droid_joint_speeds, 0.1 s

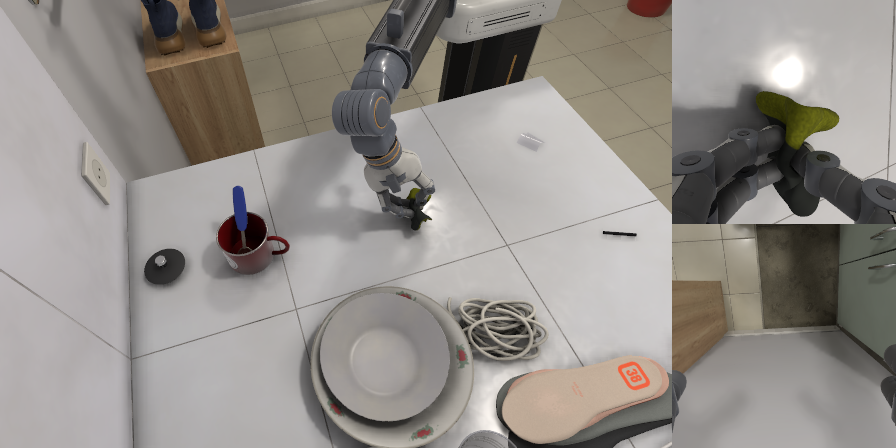R joints -20 106 261 0 -106 -70, 668 46 257, 0 0 -100, 0 100 0, 126, tips 0 -75 146, 12 74 147, -12 74 147. L joints 48 86 184 -19 -96 -63, 365 638 49, -35 10 -93, -90 23 37, 0, tips 0 11 145, 12 -7 146, -12 -6 146. Torso joints 607. Camera 599 1068 696, -12 -56 -82, -96 29 -6

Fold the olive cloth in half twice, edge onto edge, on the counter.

[0.00, 0.00, 0.001, 0.00, 0.00, 0.00, 0.00, 0.000, 0.000, 0.000, 0.000, 0.000, 0.000, 0.000, 0.000, 0.000, -0.19, -0.10, 0.067, -0.55, -0.30, 0.12, 1.00, 0.000, 0.000, 0.000, 0.000, 0.000, 0.000, 0.000, 0.000, 0.000, 0.000]
